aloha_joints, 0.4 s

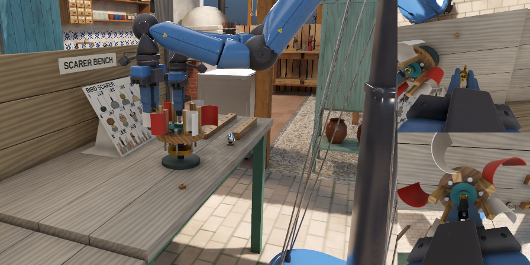R joints -31 36 60 0 -97 30, 562 80 210, 0 0 -100, 3 -100 0, 23. L joints 9 28 81 0 -110 142, 590 299 250, 0 0 -100, 48 88 0, 18. Torso joints 838. Base. Camera 241 1270 464, 20 -94 -27, -98 -20 -2
[0.162, 0.496, 1.421, 0.001, -1.918, 2.478, 0.19, -0.549, 0.637, 1.053, 0.002, -1.689, 0.523, 0.24, 0.838, 0.000, 0.000, 0.000]

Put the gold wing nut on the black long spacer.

[0.163, 0.496, 1.422, 0.002, -1.918, 2.478, 0.08, -0.551, 0.636, 1.021, 0.002, -1.656, 0.525, 0.13, 0.838, 0.000, 0.000, 0.000]
